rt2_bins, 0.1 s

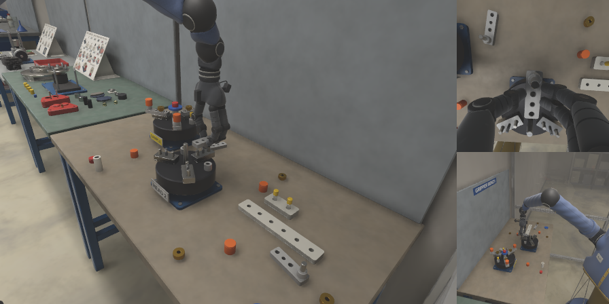R 600 -658 157, 0 0 -100, -46 -89 0, 25, tips 0 -24 176, 15 24 178, -15 24 178. Base. Camera -134 -968 540, 83 27 -48, 34 -94 5

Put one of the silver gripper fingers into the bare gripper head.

0 128 128 125 128 128 128 238 128 128 128 128 128 128 128 128 128 128 128 128
